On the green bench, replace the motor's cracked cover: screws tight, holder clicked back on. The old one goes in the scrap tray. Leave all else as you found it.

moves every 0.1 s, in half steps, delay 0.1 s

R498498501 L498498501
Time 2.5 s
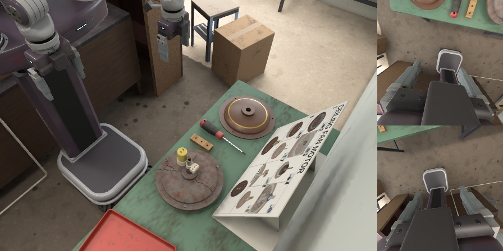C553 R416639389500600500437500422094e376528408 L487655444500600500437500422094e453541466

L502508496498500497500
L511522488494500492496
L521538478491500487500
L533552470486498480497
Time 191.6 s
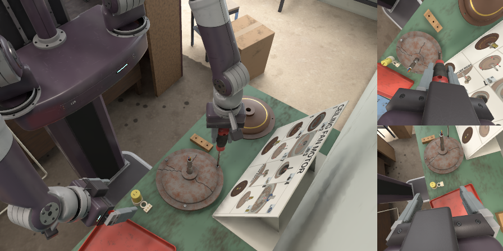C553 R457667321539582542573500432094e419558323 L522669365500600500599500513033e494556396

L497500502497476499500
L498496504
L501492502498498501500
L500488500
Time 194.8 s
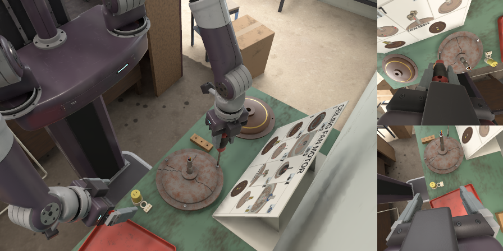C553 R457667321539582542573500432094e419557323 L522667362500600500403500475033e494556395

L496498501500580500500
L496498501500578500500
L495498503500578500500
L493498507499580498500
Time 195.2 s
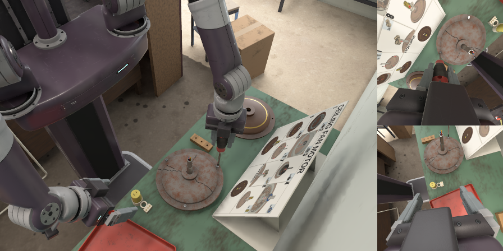C553 R457667321539582542573500432094e419557323 L522667362500600500406500533033e493556395

L493498507499580498500
L496498505500580500500
L496498505500578500500
L498498504500576500500
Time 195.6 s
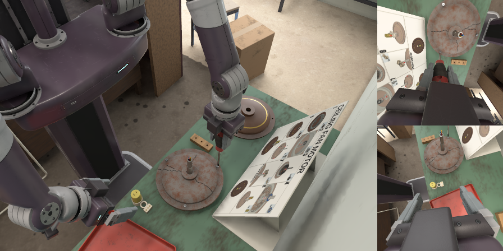C553 R457667321539582542573500432094e419557323 L521667363500600500440500580033e493555395

L499498506500564500500
L499498506500546500500
L498502504500524500500
L498506504
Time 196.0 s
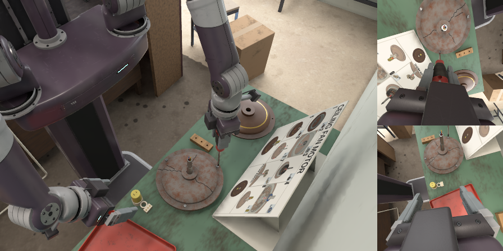C553 R457667321539582542573500432094e419557323 L521668363500600500472500596033e493555395

L499506503
L497504502499498498500
L499504503499484498500
L503502501500466500500
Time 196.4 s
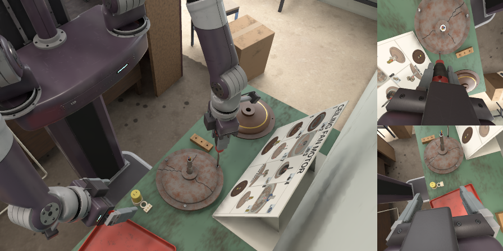C553 R457667321539582542573500432094e419558323 L520669363500600500468500595033e493556395

L502502499500446500500
L500502500499430498500
L500502500499422498500
L503502498500422500500
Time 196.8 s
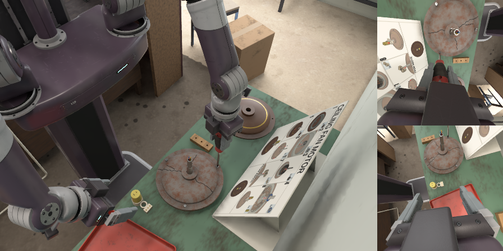C553 R457667321539582542573500432094e419558323 L521669363500600500429500570033e493556395

L503502498500422500500
L504502499500420500500
L503502501499420498500
L503502501499422498500
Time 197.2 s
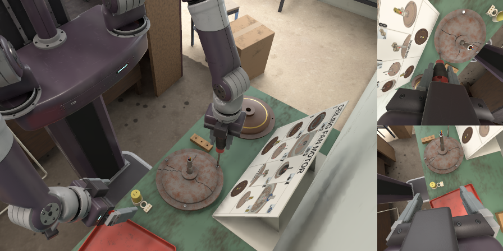C553 R457667321539582542573500432094e419558323 L522669362500600500402500520033e494557394

L506502501500422500500
L506502505498420501500
L503502505499420498500
L502502506499422498500
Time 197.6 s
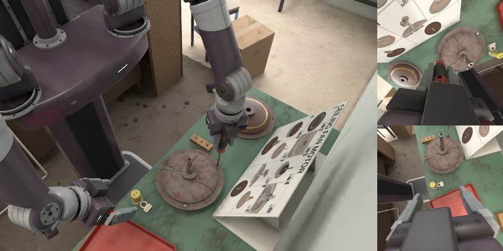C553 R457667321539582542573500432094e419558323 L523669362500600500407500463033e494557395

L503502505500422500500
L503502505500420500500
L502502506500420500500
L503502508500420500500
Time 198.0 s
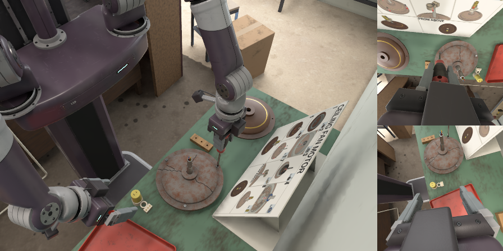C553 R457667321539582542573500432094e419558323 L523669362500600500442500419033e494557395

L502504506500422500500
L500504507500422500500
L500504507500420500500
L498504508500420500500
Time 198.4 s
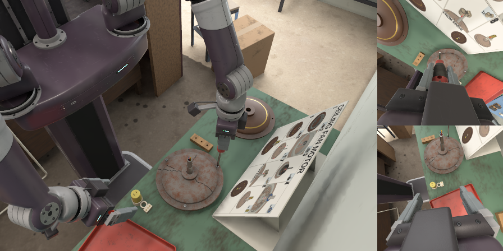C553 R457667321539582542573500432094e419558323 L524669363500600500495500400033e495557395

L498504508500422500500
L497504507500422500500
L497504507500420500500
L497504507500420500500
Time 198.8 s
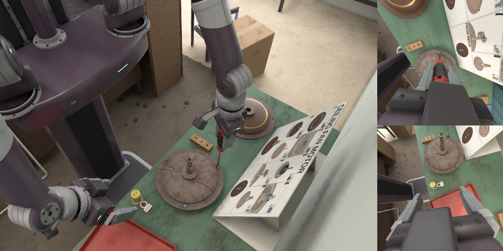C553 R457667321539582542573500432094e419558323 L523669364500600500550500413033e495556396

L497504507500420500500
L496504505500422500500
L496504505500422500500
L496504505500420500500
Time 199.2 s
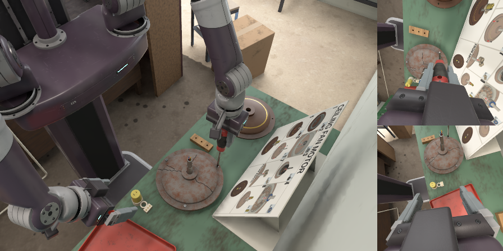C553 R457667321539582542573500432094e419558323 L523669365500600500589500454033e495556396

L496504505500420500500
L495504503500424500500
L493504505499438498500
L495502503499454498500
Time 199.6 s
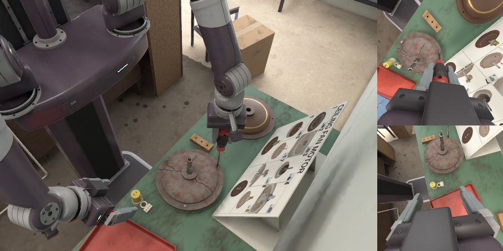C553 R457667321539582542573500432094e419558323 L522669365500600500600500505033e494556396

L498498501500474500500
L500496500
L499490503
L499488503
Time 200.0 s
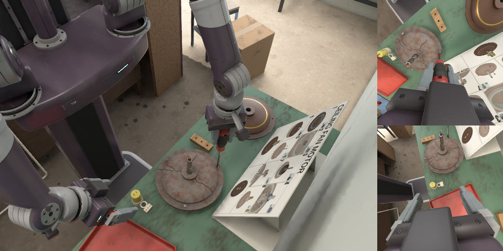C553 R457667321539582542573500432094e419557323 L522668365500600500599500516033e494555396

L497490502
L497496502
hold
hold
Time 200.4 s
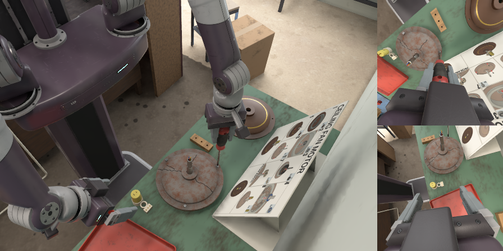C553 R457667321539582542573500432094e419557323 L522667365500600500599500517033e493554397

L501498502500516500500
L501498502500534500500
L501498502500556500500
L505500504498570501500
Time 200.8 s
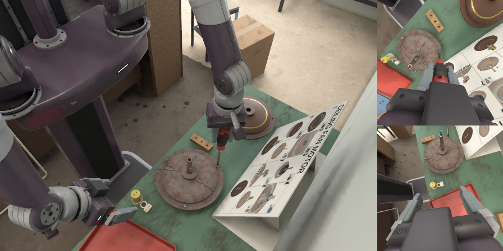C553 R457667321539582542573500432094e419557323 L522667365500600500600500493033e494555396

L504500502498578501500
L501498502499578498500
L502496499499578498500
L503496498500580500500
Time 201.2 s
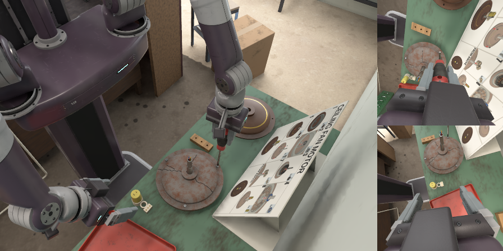C553 R457667321539582542573500432094e419557323 L523667365500600500580500440033e494555397

L502498499500580500500
L502498496500578500500
L501498497500578500500
L501498497500580500500
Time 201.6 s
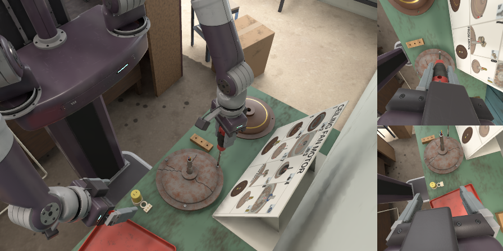C553 R457667321539582542573500432094e419557323 L524667364500600500533500406033e494555396

L499498498500580500500
L498498497500580500500
L498498497500578500500
L497498499500578500500
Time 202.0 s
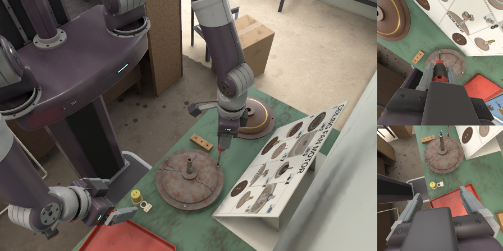C553 R457667321539582542573500432094e419557323 L524667363500600500475500403033e494556396

L497498499500580500500
L496498498500580500500
L494498499500578500500
L496498501500578500500
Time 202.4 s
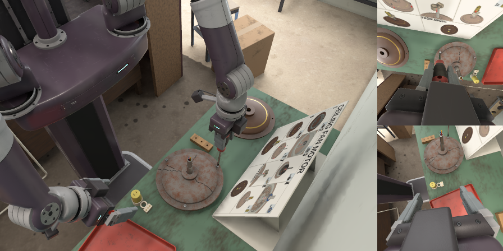C553 R457667321539582542573500432094e419557323 L523667362500600500425500434033e494556395

L496498501500580500500
L496498501500580500500
L492498503499580498500
L491498504499580498500
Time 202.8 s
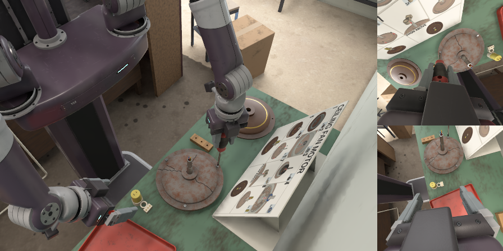C553 R457667321539582542573500432094e419557323 L522667362500600500401500487033e493556395

L494498502500578500500
L495496503500578500500
L496498505500580500500
L496498505500580500500
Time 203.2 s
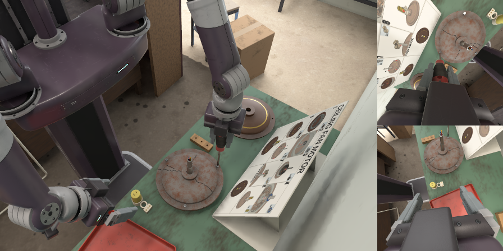C553 R457667321539582542573500432094e419557323 L521667362500600500410500544033e493555395

L496498505500578500500
L498498504500578500500
L498498504500580500500
L498498504500578500500
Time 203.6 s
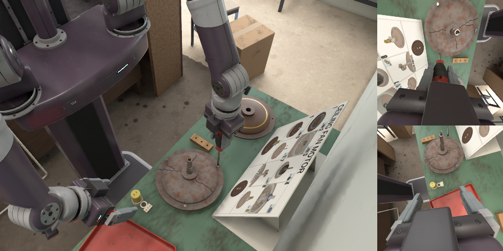C553 R457667321539582542573500432094e419557323 L521667363500600500450500586033e493555395

L495498506499562498500
L496498505499544498500
L498502504500524500500
L501506504
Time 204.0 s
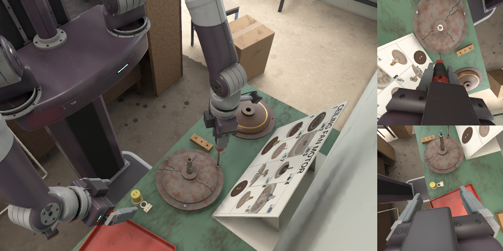C553 R457667321539582542573500432094e419557323 L520668363500600500482500598033e492555395

L499508503500502500500
L500506500500498500500
L501504502500484500500
L498504501499466498500
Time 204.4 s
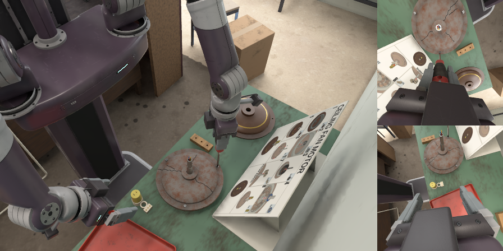C553 R457667321539582542573500432094e419557323 L521669363500600500479500598033e493556395

L498504501499446498500
L502504499500430500500
L503504501498424501500
L503504498500422500500
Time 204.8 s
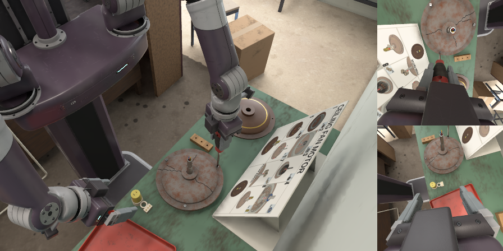C553 R457667321539582542573500432094e419558323 L521669363500600500438500578033e493556395

L504504499500420500500
L501504502499420498500
L501504502499420498500
L506504501500422500500
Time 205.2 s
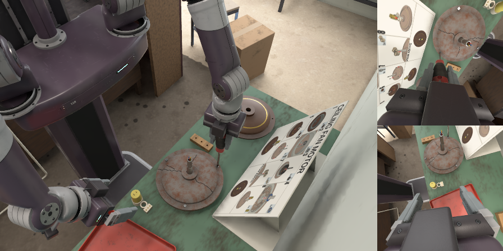C553 R457667321539582542573500432094e419558323 L521669362500600500405500531033e493556395

L506504501500422500500
L503504505499420498500
L505504504499420498500
L507504503500420500500
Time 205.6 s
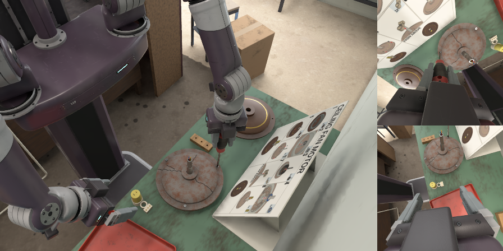C553 R457667321539582542573500432094e419558323 L522669362500600500403500475033e494557395

L507504503500422500500
L505502507499422498500
L503502505501420497500
L502504506501420497500
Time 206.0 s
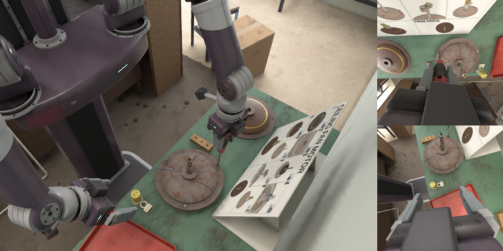C553 R457667321539582542573500432094e419558323 L523669362499600500433499426033e495557395

L502502506501422497500
L501502509499422498500
L503504508500420500500
L503504508500420500500
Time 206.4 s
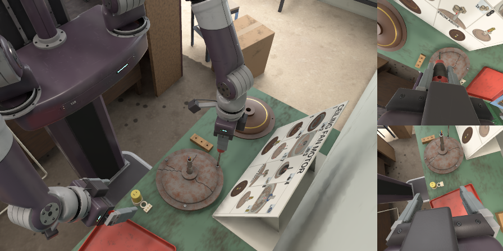C553 R457667321539582542573500432094e419558323 L524669363499600500483500401033e495557395

L499504506502420499500
L496504508501420497500
L497504509499422498500
L497504507500422500500
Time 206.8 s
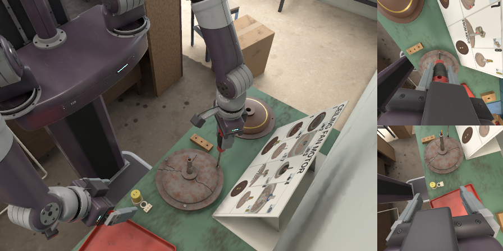C553 R457667321539582542573500432094e419558323 L524669364500600499540499408033e495556396

L497504507500420500500
L497504507500420500500
L496504505500422500500
L496504505500422500500
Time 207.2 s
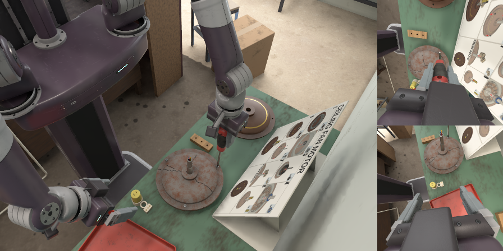C553 R457667321539582542573500432094e419558323 L523669365500600500583500445033e495556396

L496504505500420500500
L495504503500422500500
L493506505499436498500
L495504503499454498500
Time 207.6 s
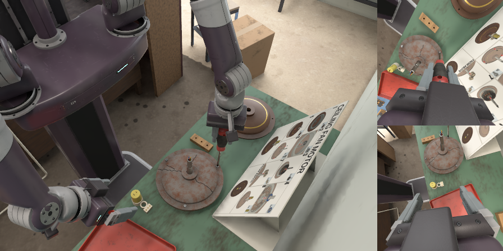C553 R457667321539582542573500432094e419558323 L522669365500600500600500494033e494556396

L499502503500476500500
L499498503500490500500
L498494504
L498490504
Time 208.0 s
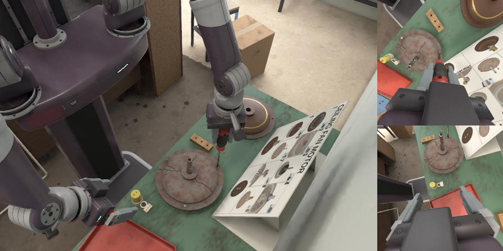C553 R457667321539582542573500432094e419558323 L522668365500600500600500506033e494555396

L498490504
hold
hold
hold
L501498502500518500500
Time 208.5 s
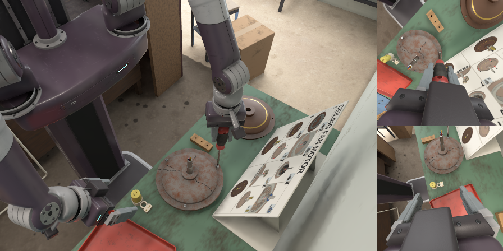C553 R457667321539582542573500432094e419557323 L522667366500600500600500506033e493554397

L501498502500536500500
L501498502500556500500
L503498501500570500500
L503496501500578500500
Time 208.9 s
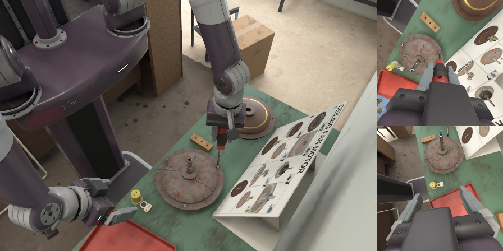C553 R457667321539582542573500432094e419557323 L522667365500600500597500475033e494555397

L503496501500578500500
L503498498500578500500
L503498498500578500500
L502498496500580500500
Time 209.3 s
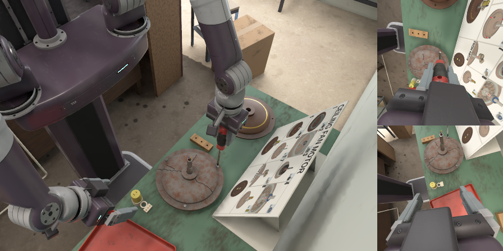C553 R457667321539582542573500432094e419557323 L523667365500600500567500426033e494555396

L501498497500580500500
L501498497500580500500
L501498497500578500500
L498498497500578500500
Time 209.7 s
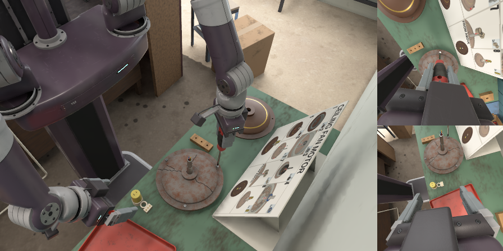C553 R457667321539582542573500432094e419557323 L524667364500600500514500401033e494555396

L496498498500580500500
L496498498500580500500
L496498498500578500500
L497498499500578500500
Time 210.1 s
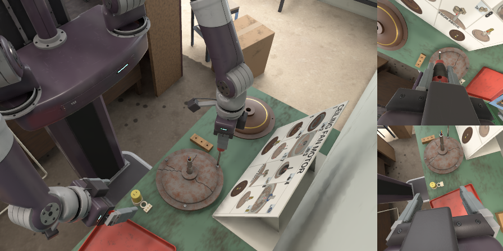C553 R457667321539582542573500432094e419557323 L523667363500600500457500410033e494556395

L497498499500580500500
L497498499500580500500
L496498501500578500500
L496498501500578500500
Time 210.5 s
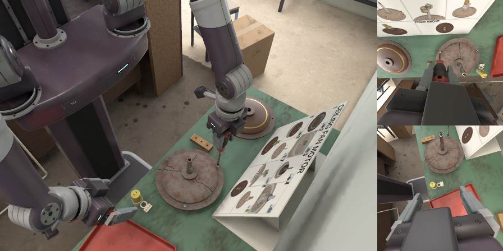C553 R457667321539582542573500432094e419557323 L523667362500600500414500449033e494556395

L493498500500580500500
L494498502500580500500
L497498502500578500500
L497498502500578500500
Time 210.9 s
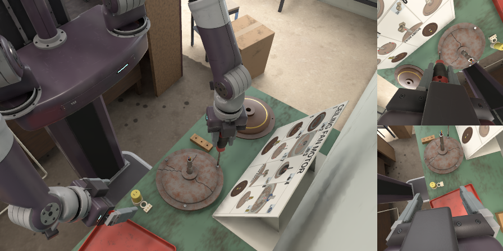C553 R457667321539582542573500432094e419557323 L522667362500600500400500505033e493555395

L495498503500580500500
L493498507499580498500
L493498507499580498500
L496498505500580500500
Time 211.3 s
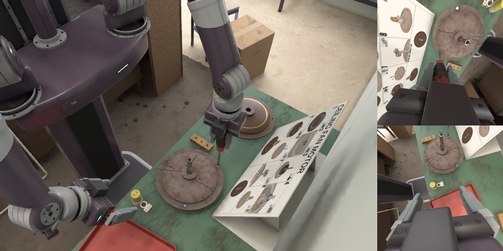C553 R457667321539582542573500432094e419557323 L521667363500600500420500560033e493555395

L497498507500578500500
L499498506500578500500
L499496506500576500500
L499498506500564500500
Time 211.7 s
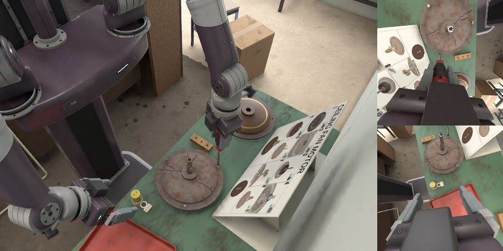C553 R457667321539582542573500432094e419558323 L521667363500600500466500594033e493555396

L498498504500546500500
L498502504500524500500
L498506501
L498508501
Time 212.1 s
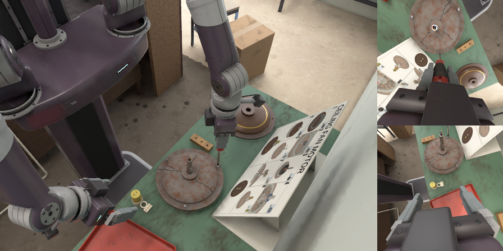C553 R457667321539582542573500432094e419557323 L521668364500600500494500600033e493555395

L500504500500498500500
L498502501499484498500
L498502501499466498500
L499502498499446498500
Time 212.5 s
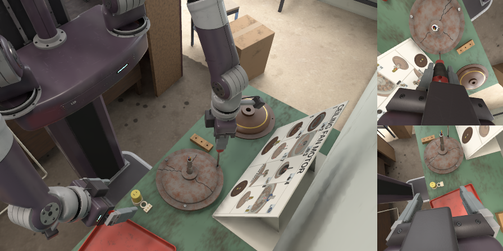C553 R457667321539582542573500432094e419558323 L520669363500600500486500599033e493556395

L501502497500432500500
L503502501498424501500
L501502502497422499500
L500502500499420498500
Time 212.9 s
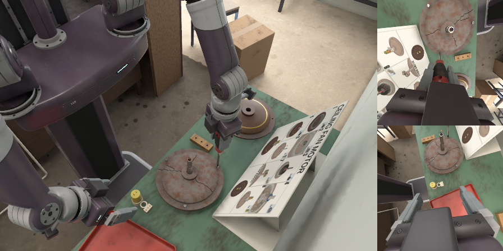C553 R457667321539582542573500432094e419558323 L521669363500600500441500581033e493556395

L502502499500420500500
L502502499500420500500
L503502498500422500500
L504502499500422500500
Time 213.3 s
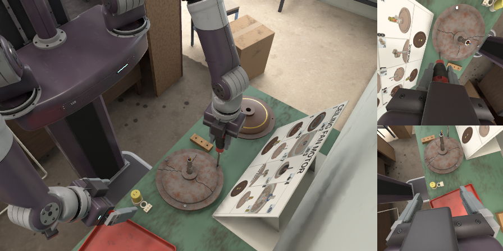C553 R457667321539582542573500432094e419558323 L521669362500600500406500535033e493556394

L506502501498420501500
L505502504497420499500
L502502503499422498500
L502502503499422498500
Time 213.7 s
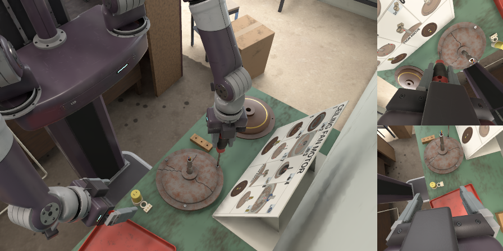C553 R457667321539582542573500432094e419558323 L522669362500600500402500479033e494557395

L504502502500420500500
L504502502500420500500
L503502505500422500500
L503502508497422499500
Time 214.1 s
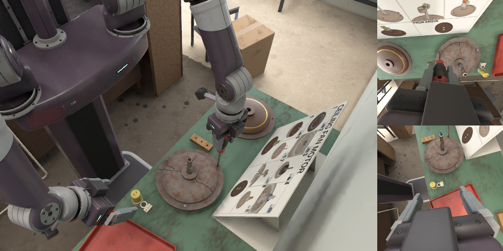C553 R457667321539582542573500432094e419558323 L523669362500600501430500429033e494557394

L502502510497420499500
L500500507499420498500
L501502509500422500500
L500502507500422500500
